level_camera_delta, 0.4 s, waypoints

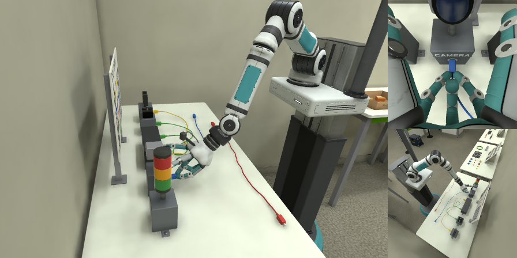R -28 540 700, -68 72 -17, 42 56 71, 88, tips 0 -125 122, 111 -36 130, 5 8 147, 12 -17 93, -9 -3 147. Base. Camera 597, 2 46 89, 100 -5 0

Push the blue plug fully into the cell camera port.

R500502500500500501497t500500500i500500500m497488494r500500500l512499494 B500500500
